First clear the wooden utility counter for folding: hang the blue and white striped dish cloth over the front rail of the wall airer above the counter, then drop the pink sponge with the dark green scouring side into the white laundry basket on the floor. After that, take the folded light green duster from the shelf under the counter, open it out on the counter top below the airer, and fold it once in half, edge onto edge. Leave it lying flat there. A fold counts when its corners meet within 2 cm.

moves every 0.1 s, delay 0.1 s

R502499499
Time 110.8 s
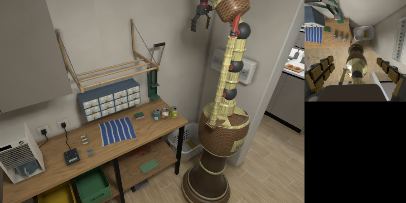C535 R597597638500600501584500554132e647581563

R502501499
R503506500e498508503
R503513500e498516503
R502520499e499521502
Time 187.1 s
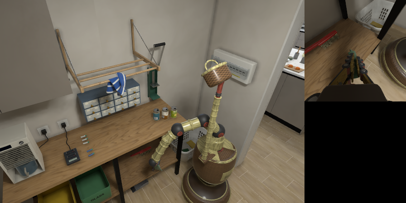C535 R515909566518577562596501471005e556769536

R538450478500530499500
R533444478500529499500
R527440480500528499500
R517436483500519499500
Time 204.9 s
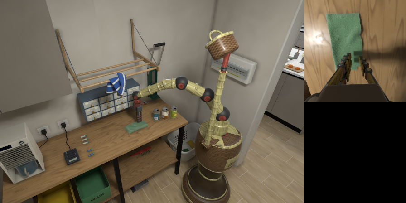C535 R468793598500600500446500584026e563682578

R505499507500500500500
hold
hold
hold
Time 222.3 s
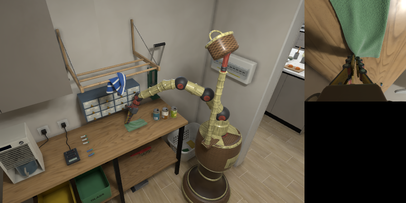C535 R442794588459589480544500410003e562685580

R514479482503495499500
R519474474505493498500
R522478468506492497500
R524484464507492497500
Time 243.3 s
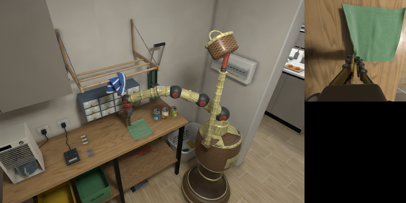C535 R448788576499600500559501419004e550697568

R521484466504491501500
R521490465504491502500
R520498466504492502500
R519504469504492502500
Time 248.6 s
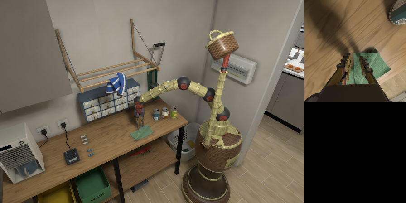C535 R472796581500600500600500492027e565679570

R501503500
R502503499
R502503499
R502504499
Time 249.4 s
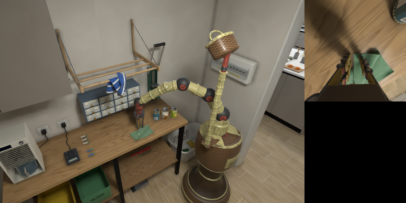C535 R472800581500600500600500492027e564680570

hold
hold
hold
hold
hold
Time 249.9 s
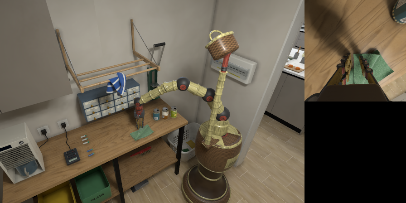C535 R472800581500600500600500492027e564680570

R501500500
R501502499500500500473
hold
hold
hold
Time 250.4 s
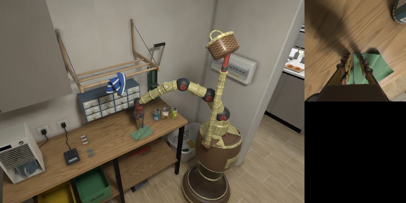C535 R472800581500600500600500492027e563681570

R502501500
hold
hold
hold
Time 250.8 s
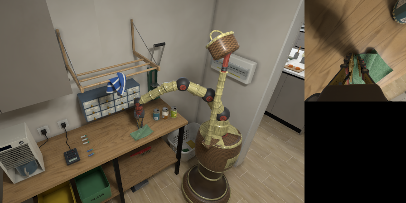C535 R472801581501600500600499492008e563681570

hold
hold
hold
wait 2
R506487496500502500500
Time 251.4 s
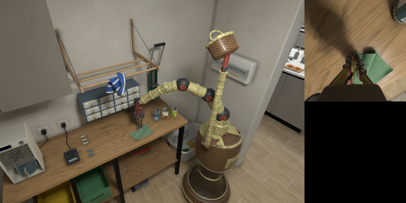C535 R472801581500600500600500492002e564681570

R512475493500505500500
R518466490500508501500
R523467488501511501500
R523475487502514501500
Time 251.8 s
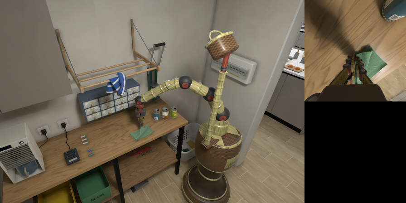C535 R476793579499600500599501485002e569674568

R521485487503517502500
R521492487504518503500
R523496487504518503500
R524502487503517503500
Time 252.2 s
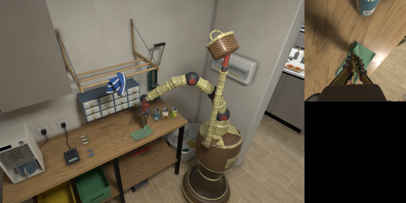C535 R485786573496600505592505462002e580665564

R523508487502515503500
R521516488502514503500
R519521489502513503500
R517522491502511502500
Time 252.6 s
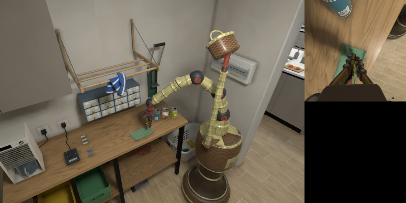C535 R495790568493599510581511442002e586661560

R514517492501508502500
R508509496500504501500
R504501499
R502498500500501500500
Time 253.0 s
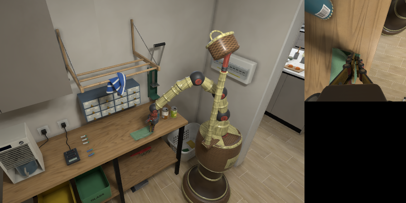C535 R500798565492599513573514433002e586662558

hold
hold
R501498500500500501518
hold
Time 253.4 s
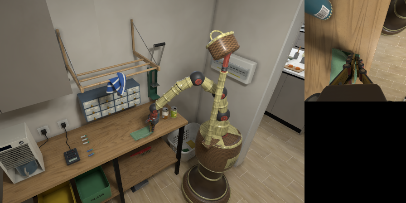C535 R500798565492599513572514432002e586662558

R501498500500500500500
hold
hold
hold
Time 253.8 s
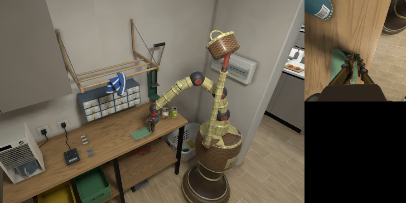C535 R500798565492599512572514432012e586662558

hold
hold
R502496500
R501486500
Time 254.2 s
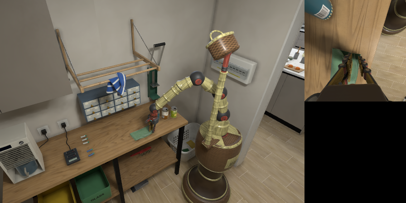C535 R500798565492599512572514432020e586662558

R500474499500500500540
R497461499498500499540
R493454499495500497540
R488451500494500496540
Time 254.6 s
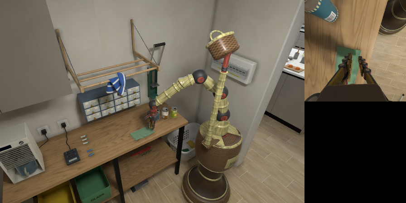C535 R499786565493599510572512432021e590658559

R487455500493500495540
R489464499494500496540
R493475499495500497534
R498486498
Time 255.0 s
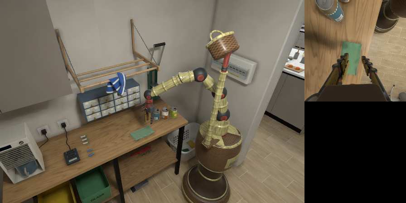C535 R494769565499600502573502431049e591656561

R500494499
hold
hold
hold
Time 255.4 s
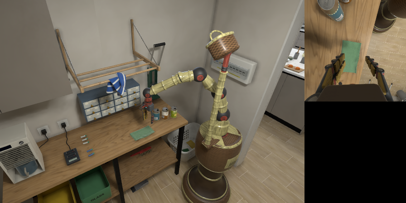C535 R493767565500600500573500431069e590656561

hold
hold
hold
hold
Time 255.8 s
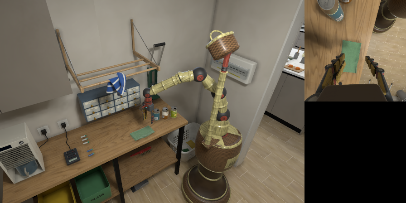C535 R493767565500600500573500431070e590656561

hold
hold
hold
hold
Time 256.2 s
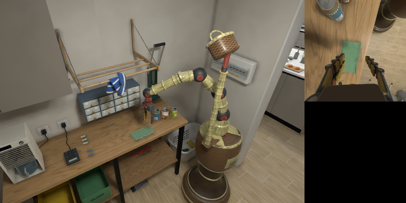C535 R493767565500600500573500431070e590656561

done
